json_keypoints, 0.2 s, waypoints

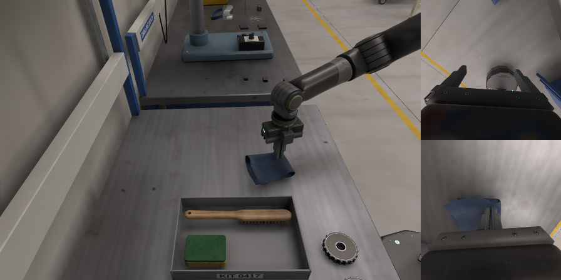R 431 -584 932, 0 0 -100, -86 51 0, 4. L 641 234 995, 0 0 -100, 0 -100 0, 110. Camera 1010 -242 1547, -50 -57 -65, -72 69 -5
{"right": {"points": [431.0, -583.7, 1052.2, 441.1, -590.1, 932.2, 420.5, -577.9, 932.2]}, "left": {"points": [641.3, 233.5, 1114.9, 641.1, 168.7, 994.8, 641.0, 298.7, 995.1]}}

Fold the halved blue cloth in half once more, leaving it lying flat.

{"right": {"points": [423.8, -581.4, 1046.8, 434.8, -588.8, 926.8, 412.1, -574.3, 926.8]}, "left": {"points": [641.2, 233.6, 1114.9, 641.1, 168.7, 994.9, 641.0, 298.7, 995.0]}}
